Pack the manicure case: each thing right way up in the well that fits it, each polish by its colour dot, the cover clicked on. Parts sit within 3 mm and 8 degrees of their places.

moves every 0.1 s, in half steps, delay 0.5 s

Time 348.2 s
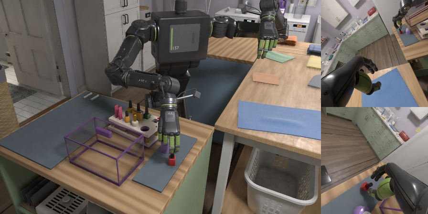C530 R515652440500600500504500400029t515525625i524568625m506569625r490540566l479539560e455610514 L612593533500600499515501599032t515477624i524430625m507430625r490459566l479461560e658586606

hold
Rt500506500i500495500m500495500
hold
Ri500494500m500495500
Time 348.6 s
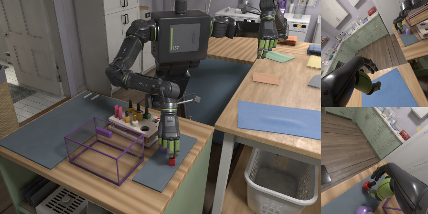C530 R515656440500600500504500400029t515525625i524568625m506569625r490540566l479539560e455611514 L612593533500600499515501599032t515477624i524430625m507430625r490459566l479461560e658586606

Rt500505500i500494500m500495500
Rt500505500i500494500m500495500
Rt500505500i500494500m500495500
Rt500505500i500494500m500495500
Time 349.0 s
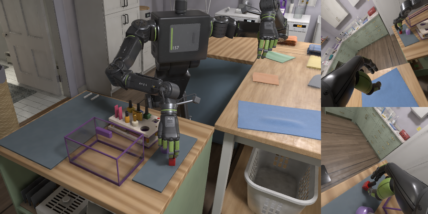C530 R515656440500600500504500400024t515527625i524566626m506567625r490540566l479539560e455611514 L612593533500600499515501599032t515477624i524430625m507430625r490459566l479461560e658586606

Rt499505500i500494500m500495500
Rt500501499m500499499
Rt500506498i499498499m500498499r500500499l500500499
Rt501511496i498497498m500496497r500500497l500500497
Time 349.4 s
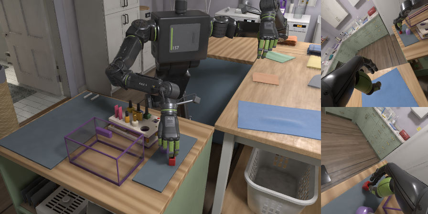C530 R515656440500600500504500400011t515534625i524559626m506561625r490540566l479539560e455611514 L612593533500600499515501599032t515477624i524430625m507430625r490459566l479461560e658586606

Rm500496498l501500497
Rt501508497r500500497
Rt501507498r500500497l501501498
Rl500500498
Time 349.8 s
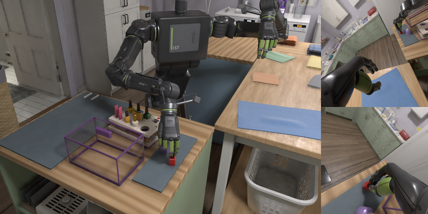C530 R515656440500600500504500400007t515534625i525554626m506558626r490540566l479539560e455611514 L612593533500600499515501599032t515477624i524430625m507430625r490459566l479461560e658586606

Rr500500497l500500498
R497492501r500501497l500500498
R497486501t501508498l500501498
R497478501r500501498l500501498
R497472501r500501498l500501498
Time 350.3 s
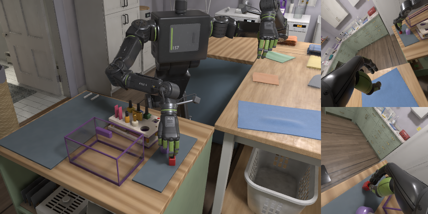C530 R515656440500600500504500400006t515536624i524555626m506558625r490540562l479540556e455611514 L612593533500600499515501599032t515477624i524430625m507430625r490459566l479461560e658586606

R499462502m500495498
R500456500i499496498r500501499l500501499
R500446500t501509497r500501499l500501499
R498440506
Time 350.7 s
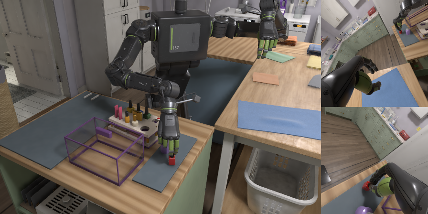C530 R515655439500600500504500400006t515536624i524555626m506558625r490541559l478540553e455611514 L612593533500600499515501599032t515477624i524430625m507430625r490459566l479461560e658586606

R493442521500504500500
R489450537500510500500r500501499
R486466555500514500500t501509497i499495499
R483482567500518500500e473498508
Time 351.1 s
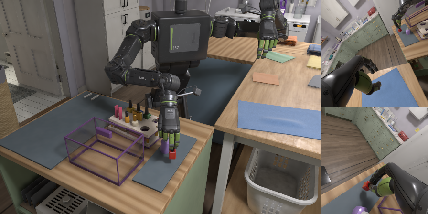C530 R515646439500600500504500400006t515536624i524555625m506558625r490542557l478541552e455608513 L612593533500600499515501599032t515477624i524430625m507430625r490459566l479461560e658586606

R481494572502520501500
R480498574502520501500
R480500574502520501500
R480502574502520501500
